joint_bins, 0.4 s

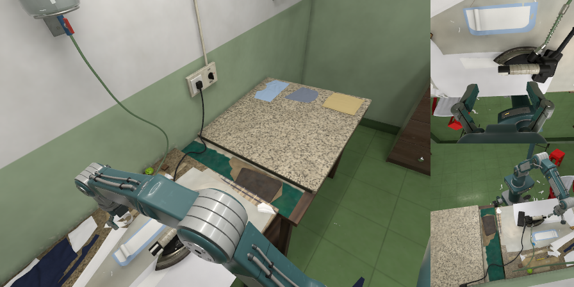R joints 5 32 72 0 76 14, 601 -53 1047, 0 0 -100, -33 -94 0, 70. Base. Camera 128 118 1636, 37 -64 -67, -91 -38 -15

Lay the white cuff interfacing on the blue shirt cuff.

130 121 138 128 125 126 254 128 128 128
